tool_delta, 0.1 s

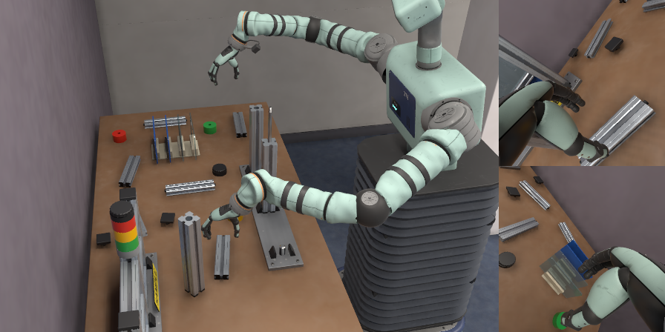R -78 858 1707, 8 100 6, -96 9 -26, 59, tips 6 4 104, 18 75 105, 4 75 106. L -74 1051 1154, 1 100 1, 100 -1 -2, 62, tips 13 -2 105, 18 -77 106, 3 -76 105. Base. Camera 1142, 0 58 81, 100 0 0

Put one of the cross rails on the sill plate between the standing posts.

R491503504499499500501t500499500i500500500m500500500 L500499525501499496501t500500500i500500500m500499500 B500500500
